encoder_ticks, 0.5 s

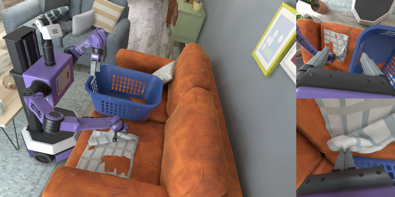R joints 107 45 59 86 -49 -49 -53, 643 -184 123, 31 43 -85, -94 3 -33, 4. L joints 135 22 94 90 101 110 -139, 378 -34 466, 0 -31 -95, 0 95 -31, 94. Torso joints 400. Camera 713 -1031 1202, 3 76 -65, 98 13 18
3268,2563,2720,3021,1496,1485,1443,4,3580,2299,3112,3068,3200,3299,465,94,400

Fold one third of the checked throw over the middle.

3128,2634,2789,2933,1525,1607,1180,3,3580,2299,3112,3068,3200,3300,465,94,400
